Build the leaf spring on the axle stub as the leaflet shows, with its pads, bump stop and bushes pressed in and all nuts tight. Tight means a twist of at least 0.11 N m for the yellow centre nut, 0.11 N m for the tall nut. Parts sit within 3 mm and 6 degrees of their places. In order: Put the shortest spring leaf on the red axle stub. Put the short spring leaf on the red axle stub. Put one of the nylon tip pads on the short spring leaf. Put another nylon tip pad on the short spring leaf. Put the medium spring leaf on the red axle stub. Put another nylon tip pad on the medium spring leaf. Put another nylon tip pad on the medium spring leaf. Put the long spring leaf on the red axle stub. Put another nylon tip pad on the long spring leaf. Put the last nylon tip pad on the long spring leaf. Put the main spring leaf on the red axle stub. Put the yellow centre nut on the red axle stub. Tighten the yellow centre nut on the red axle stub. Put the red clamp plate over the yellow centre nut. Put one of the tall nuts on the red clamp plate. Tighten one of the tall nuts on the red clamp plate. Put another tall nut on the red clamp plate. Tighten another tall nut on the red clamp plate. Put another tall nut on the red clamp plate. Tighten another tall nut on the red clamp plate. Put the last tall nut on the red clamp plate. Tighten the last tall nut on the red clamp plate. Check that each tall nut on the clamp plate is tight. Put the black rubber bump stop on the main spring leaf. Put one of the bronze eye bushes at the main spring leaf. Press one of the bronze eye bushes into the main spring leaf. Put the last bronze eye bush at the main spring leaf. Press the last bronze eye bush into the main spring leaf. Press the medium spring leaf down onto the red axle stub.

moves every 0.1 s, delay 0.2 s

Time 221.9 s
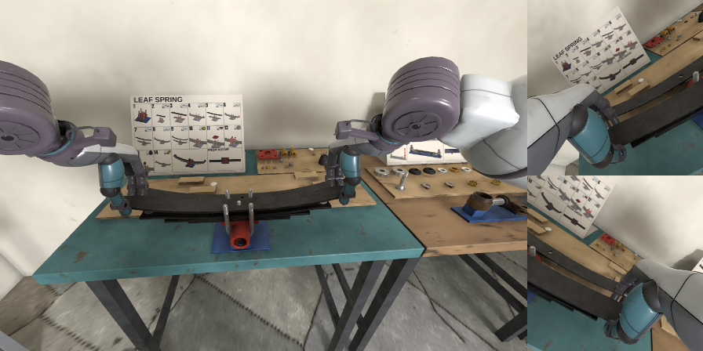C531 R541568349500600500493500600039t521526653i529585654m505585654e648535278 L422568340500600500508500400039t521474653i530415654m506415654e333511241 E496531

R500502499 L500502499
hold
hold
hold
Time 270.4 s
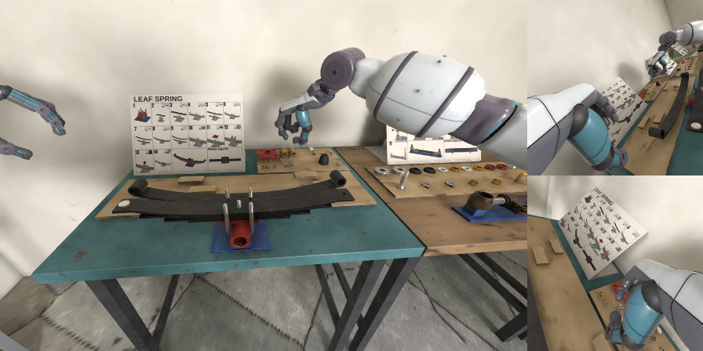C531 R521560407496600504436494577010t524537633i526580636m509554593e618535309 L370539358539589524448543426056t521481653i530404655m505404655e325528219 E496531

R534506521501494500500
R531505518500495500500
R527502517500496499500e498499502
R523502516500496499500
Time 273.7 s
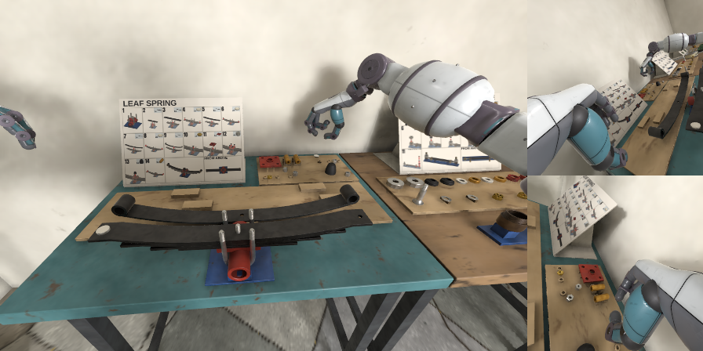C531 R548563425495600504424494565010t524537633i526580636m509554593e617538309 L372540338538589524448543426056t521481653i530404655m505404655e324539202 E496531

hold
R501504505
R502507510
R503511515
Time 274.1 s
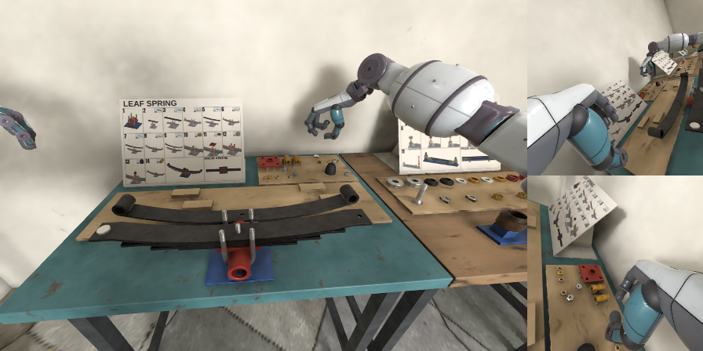C531 R548563425495600504424494565010t524537633i526580636m509554593e617539309 L372540338539589524448543426056t521481653i530404655m505404655e324539202 E496531

R504513519
R505517522
R507520525
R507522527
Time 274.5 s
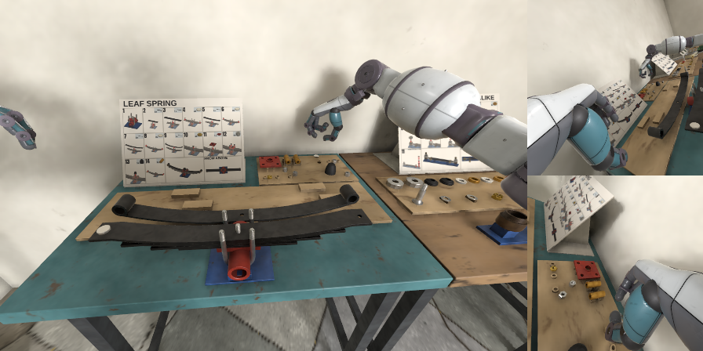C531 R550568432495600503424494565010t524537633i526580636m509554593e613540312 L372540338538589524448543426056t521481653i530404655m506404655e324539202 E496531

R507522526
R506523523
R505524519
R503522515
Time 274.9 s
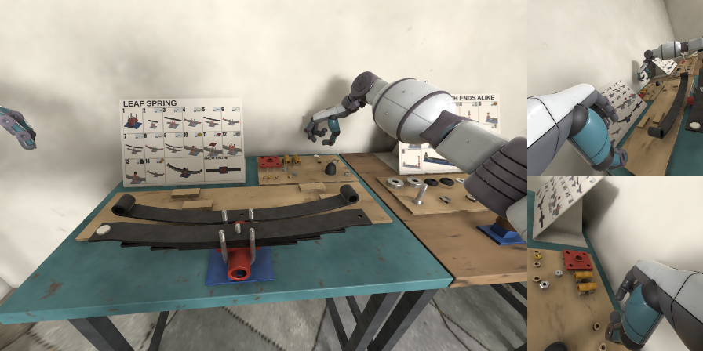C531 R553577442495600503424494565010t524537633i526580636m509554593e602543318 L372540338538589524448543426056t521481653i530404655m505404655e324539202 E496531

R502519512
R501514509e488500505
R501511506
R500507504
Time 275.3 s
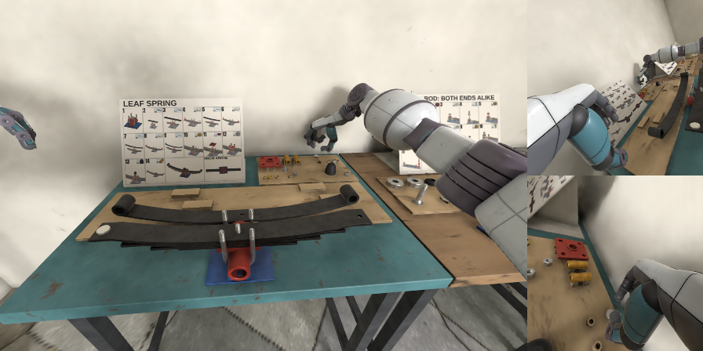C531 R554586448495600503424494565010t524537633i526580636m509554593e593545322 L372540338538589524448543426056t521481653i530404655m505404655e324539202 E496531

R500505502
R501503501
hold
hold
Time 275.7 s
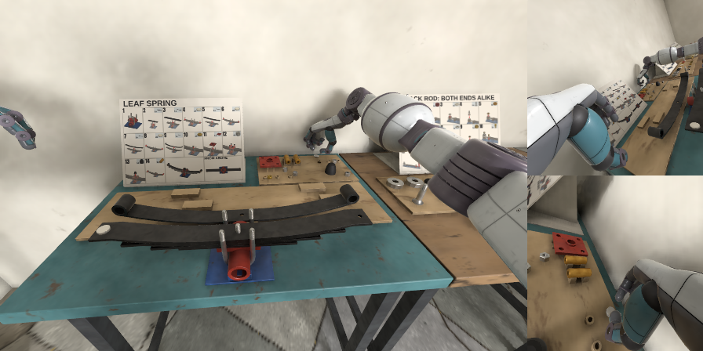C531 R554589450495600504424494565010t524537633i526580636m509554593e590545323 L372539338539589524448543426056t521481653i530404655m505404655e324539202 E496531

hold
R499502500
R499504501
R499507501
R500508501
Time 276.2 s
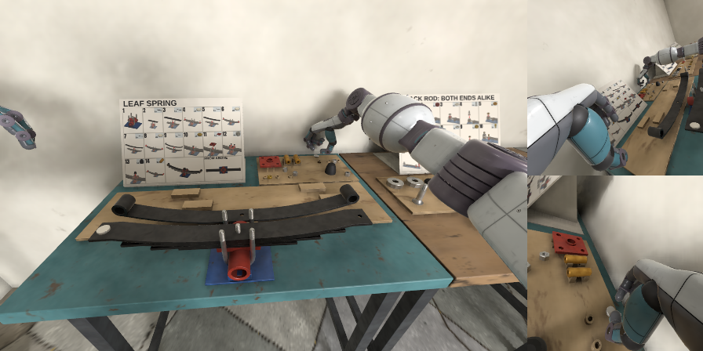C531 R554589450495600504424494565010t524537633i526580636m509554593e590546323 L372539338539589524448543426056t521481653i530404655m506404655e324539202 E496531

R500509500
R500508500
R499507499
R499504500
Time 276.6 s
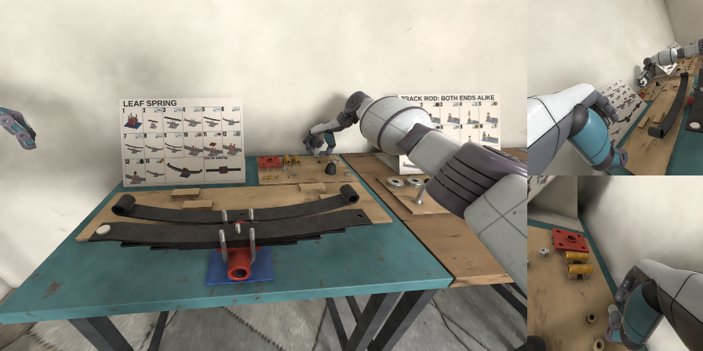C531 R554592450495600504424494565010t524537633i526580636m509554593e590547323 L372539338539589524448543426056t521481653i530404655m506404655e324539202 E496531

hold
hold
hold
hold
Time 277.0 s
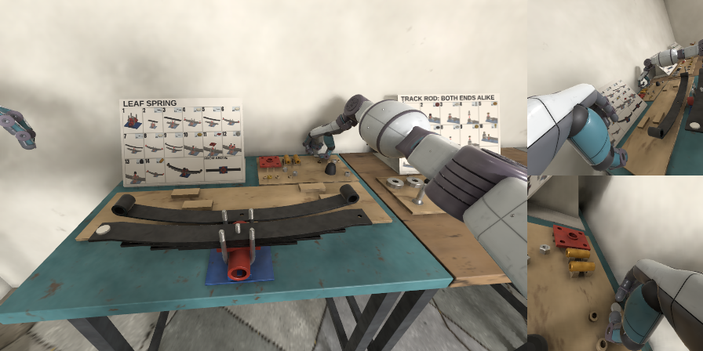C531 R554595450495600504424494565010t524537633i526580636m509554593e590548323 L372539338539589524448543426056t521481653i530404655m506404655e324539202 E496531

R500501500
R500502500
hold
hold
hold
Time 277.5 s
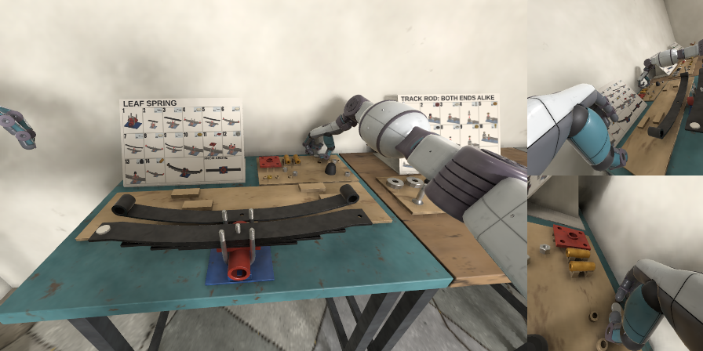C531 R554595450495600504424494565010t524537633i526580636m509554593e590548323 L372539338539589524448543426056t521481653i530404655m506404655e324539202 E496531

Rt500502500i501496500
Rt500503500i501494500
hold
Rt500503500i500494500
Rt500499500i500499500
Rt500500499i500498498m500500499
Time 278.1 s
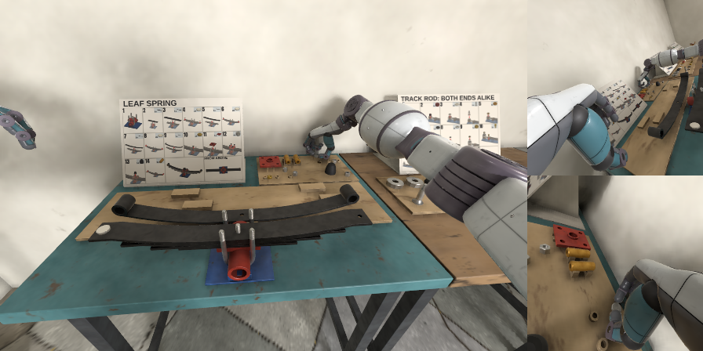C531 R554595450495600504424494565005t524539634i527575636m509554593e590548323 L372539338539589524448543426056t521481653i530404655m506404655e324539202 E496531

Rt501501498i501497498m500500496
Rt501503498i501496498
Rt500503499i500497499m500500496
Rm500500496
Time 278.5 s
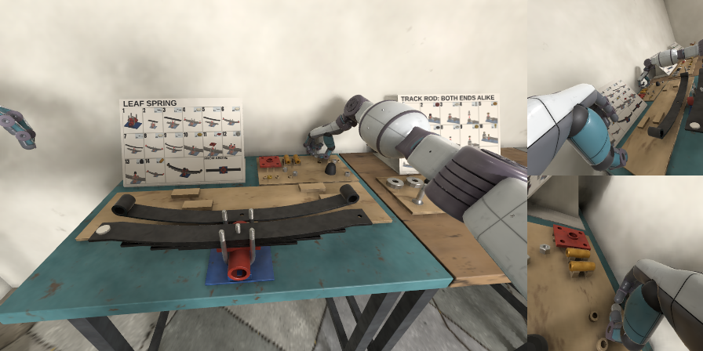C531 R554595450495600504424494565006t524538633i527574635m509554591e590548323 L372539338539589524448543426056t521481653i530404655m505404655e324539202 E496531

hold
hold
hold
hold
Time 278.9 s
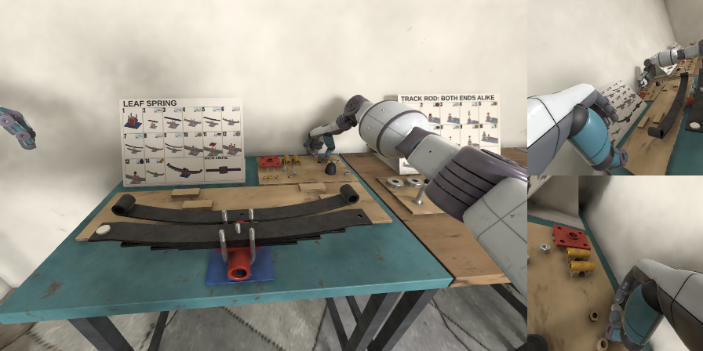C531 R554595450495600504424494565006t524538633i527574635m509554586e590548323 L372539338539589524448543426056t521481653i530404655m505404655e324539202 E496531

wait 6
R500498500
R500497500
R500495499
R500495499
R501494499
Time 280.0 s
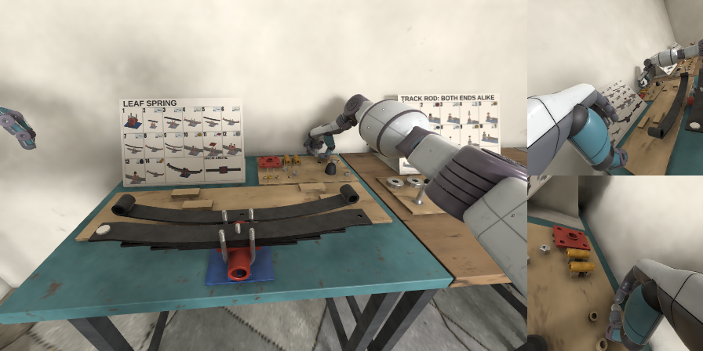C531 R554594450495600504424494565006t524538633i527574635m509554586e590548323 L372539338539589524448543426056t521481653i530404655m505404655e324539202 E496531

R500495500
R500497500
hold
hold
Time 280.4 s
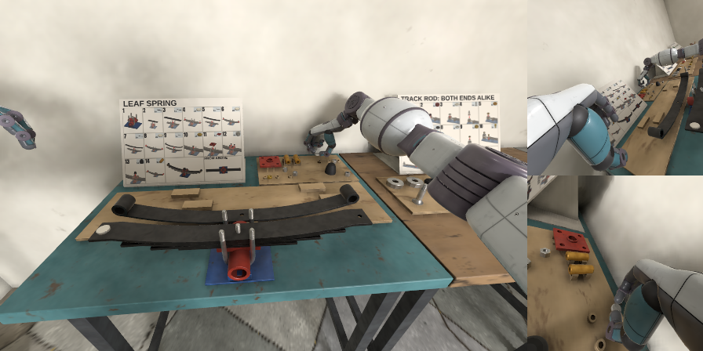C531 R554592450495600504424494565006t524538633i527574635m509554586e590547323 L372539338539589524448543426056t521481653i530404655m505404655e324539202 E496531

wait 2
R500496499
R501491498
R501484496
R501479494
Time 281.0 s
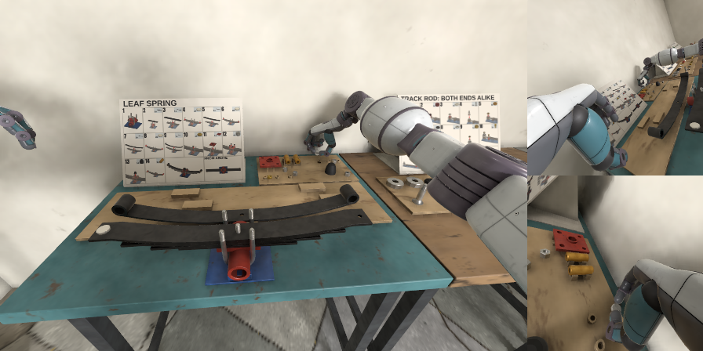C531 R554591450495600504424494565006t524538633i527574635m509554586e591547323 L372539338539589524448543426056t521481653i530404655m506404655e324539202 E496531

R501473491e514487495
R501469488
R501469480
R500475472
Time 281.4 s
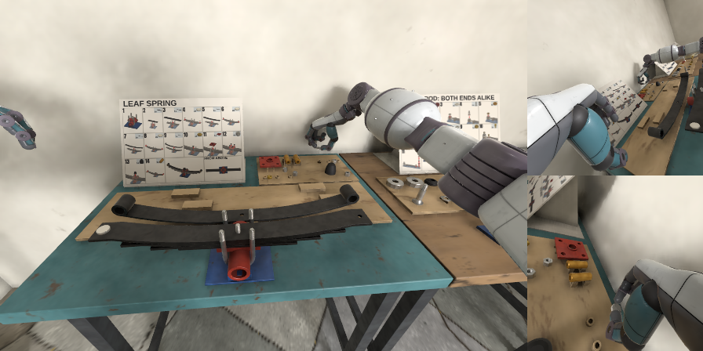C531 R554583447496600504424494565006t524538633i527574635m509554586e595544321 L372540338539589524448543426056t521481653i530404655m506404655e324539202 E496531

R499481465
R497488459e543500476
R496492457
R496492457
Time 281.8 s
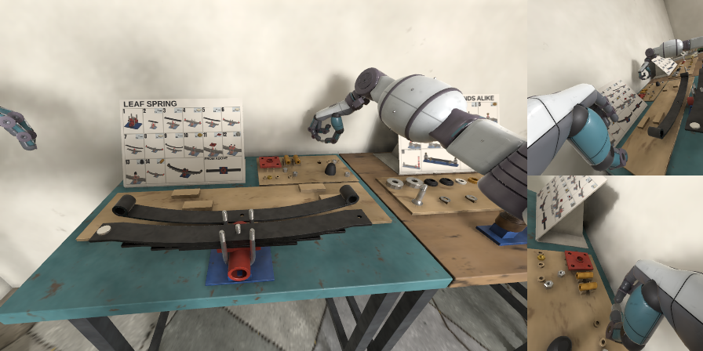C531 R554572437496600504425494565006t524538633i527574635m509554586e609542315 L372540338539589524448543426056t521481653i530404655m505404655e324539202 E496531

R496491457m500500499
R496492455t501504499e531499475
R497492455m500500498
R498491455
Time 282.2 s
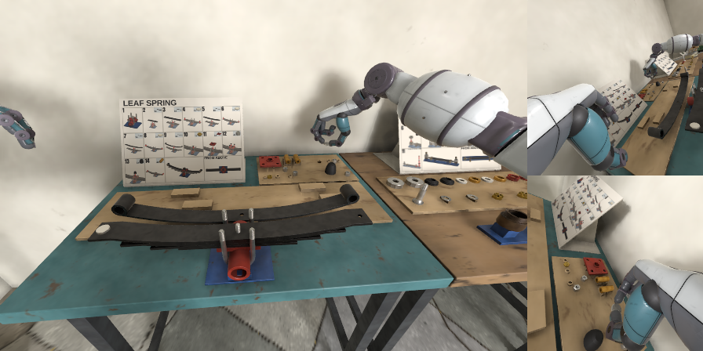C531 R552568418496600505425494565006t524538633i527574635m509554585e625542304 L372539338539589524448543426056t521481653i530404655m505404655e324539202 E496531

R497491455e524496476
R495491456
R495491456
R496492455
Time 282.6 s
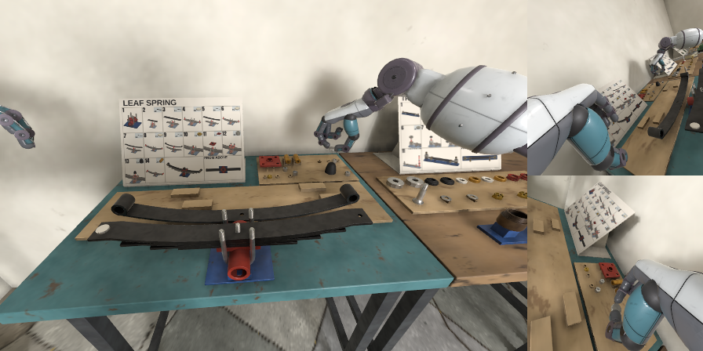C531 R551564399496600505425494565005t524538634i527574636m509554583e637541293 L371539338539589524448543426056t521481653i530404655m505404655e324538202 E496531

R497491457e518495477
R498491459
R498491459
R498492457
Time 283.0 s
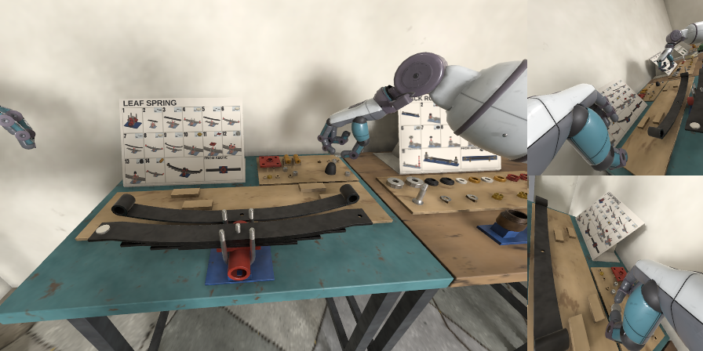C531 R549561381496600505425494565005t524538634i527574636m509554583e645540283 L371540338539589524448543426056t521481653i530404655m506404655e324539202 E496531

R498492456
R498494456e515496476
R497499456
R497503457
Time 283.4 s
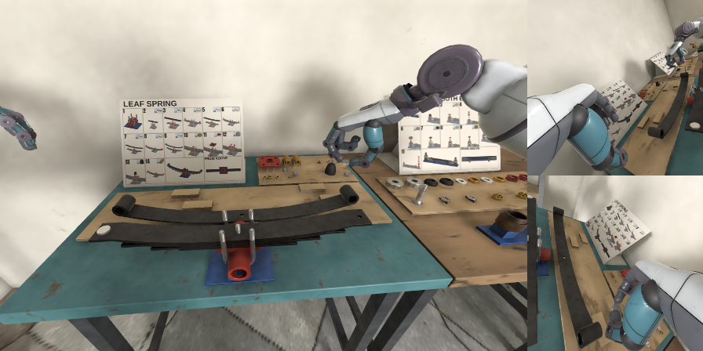C531 R548558363496600505425494565005t524538634i527574636m509554583e652539273 L372540338539589524448543426056t521481653i530404655m505404655e324539202 E496531

R497505459e512497475
R498507461
R498507464
R498509468
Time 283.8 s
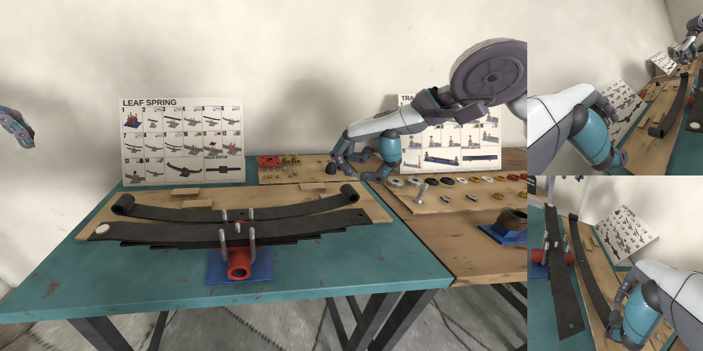C531 R547558345496600505425494565005t525538634i527574636m509554583e658538262 L371539338539589524448543426056t521481653i530404655m505404655e324539202 E496531

R498512478
R498515488
R500515494
R500513497t499503498i500497499
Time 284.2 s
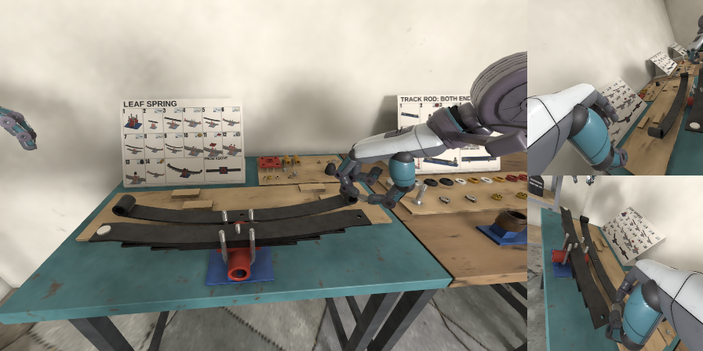C531 R546563332496600505425494565005t525538634i527574636m509554583e661538253 L372540338539589524448543426056t521481653i530404655m506404655e324539202 E496531

R500509499m500500501
R500506499
Rt500503499
R500501500
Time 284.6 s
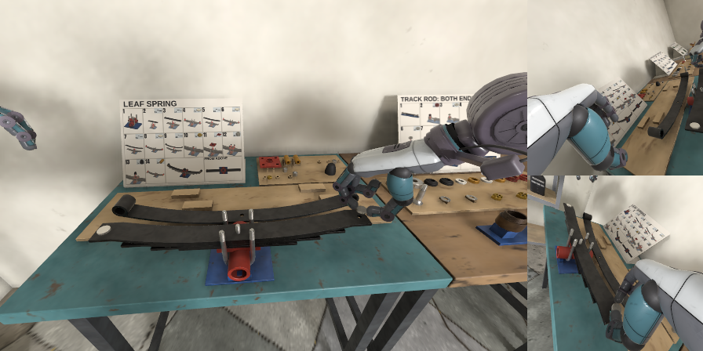C531 R546568330495600504424494565005t524538633i527574636m509554584e662539251 L371540338539589524448543426056t521481653i530404655m506404655e324539202 E496531

hold
hold
R500501500
R499503500
